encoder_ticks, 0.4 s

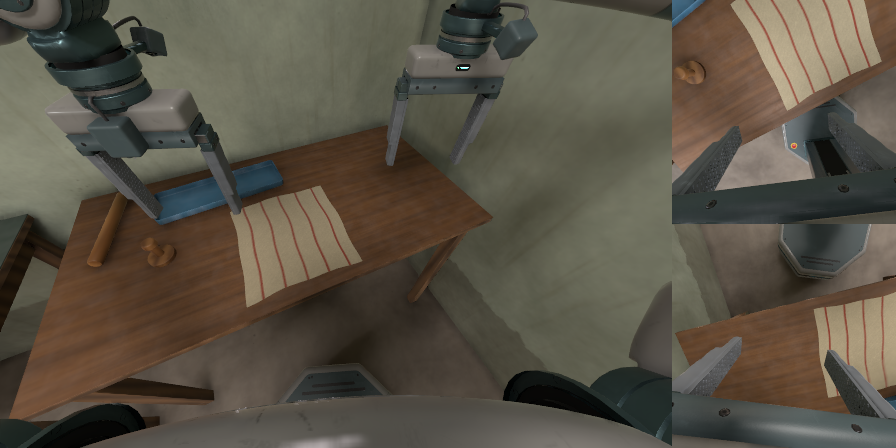R joints 119 43 -93 116 -64 95 -104, 490 -194 1118, 0 0 -100, 3 100 0, 114. L joints 114 48 -82 132 -60 98 -92, 398 204 1105, 0 0 -100, 0 -100 0, 119. Torso joints 657. Base. Camera 130 -6 1376, 62 -4 -78, -6 -100 0
3400,2534,986,3370,1321,3131,860,114,3346,2592,1118,3553,1362,3160,998,119,657,0,0,2048

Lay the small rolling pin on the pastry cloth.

3344,2475,935,3276,1249,3080,997,91,3289,2717,1089,3528,1270,3203,862,105,657,0,0,2048
